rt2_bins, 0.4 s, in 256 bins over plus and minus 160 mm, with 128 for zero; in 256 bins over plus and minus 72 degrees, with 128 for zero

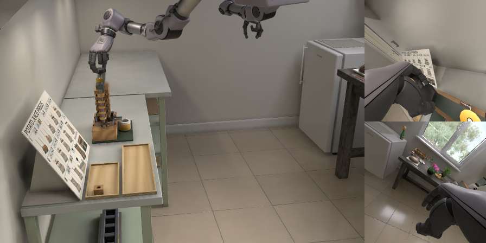R 541 -491 331, 0 0 -100, -60 -80 0, 39, tips 14 20 124, 23 74 125, 5 73 126, -11 40 66, -27 38 59. L 566 427 306, 1 0 -100, 42 -91 1, 41, tips 15 -18 124, 23 -74 125, 5 -74 125, -11 -41 66, -27 -38 59. Base. Camera -1038 1212 757, 74 -56 -37, -61 -79 -2

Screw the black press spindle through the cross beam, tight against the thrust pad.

0 128 128 128 128 128 128 150 128 128 128 128 128 128 128 128 128 128 128 128 128 128 128 129 128 127 128 127 68 196 130 107 122 127 137 126 128 137 125 128 128 126 128 128 126 128 128 128
